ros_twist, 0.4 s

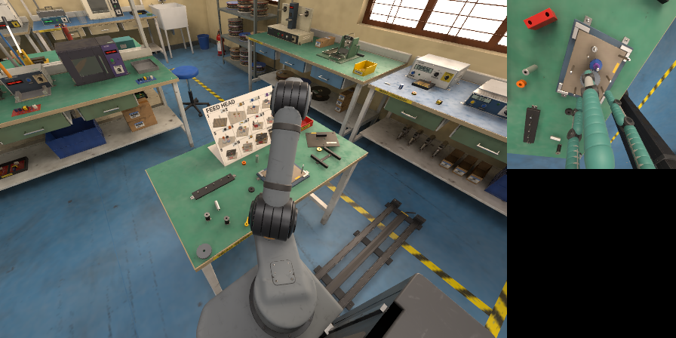R 472 -382 103, 0 0 -100, -42 -91 0, 59. Base. Camera 5 122 762, 56 -40 -72, -58 -81 0

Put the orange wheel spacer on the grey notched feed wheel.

twist: {linear: {x: 0.000, y: 0.000, z: 0.007}, angular: {x: 0.00, y: 0.00, z: 0.00}}
gripper: {position: 0.059}
cmd_vel: {linear: {x: 0.001, y: -0.001}, angular: {z: 0.000}}
